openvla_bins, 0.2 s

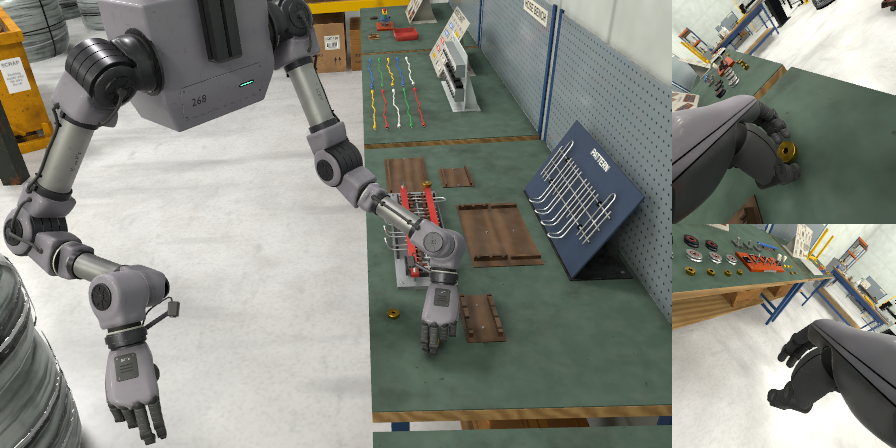R -301 328 963, 7 85 52, 28 49 -83, 42, tips 15 18 124, 23 75 126, 5 75 125, -11 40 66, -27 38 59. L 222 268 1326, 7 85 52, 29 -52 81, 40, tips 15 -19 124, 23 -74 125, 5 -74 126, -11 -40 67, -27 -38 60. Base. Camera 955, -7 -85 -52

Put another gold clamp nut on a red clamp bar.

128 128 128 128 128 128 112 128 128 128 128 128 128 128 128 128 128 128 128 128 128 128 128 128 128 128 128 128 102 128 127 128 128 128 128 128 131 127 128 128 128 128 128 128 128 128 128
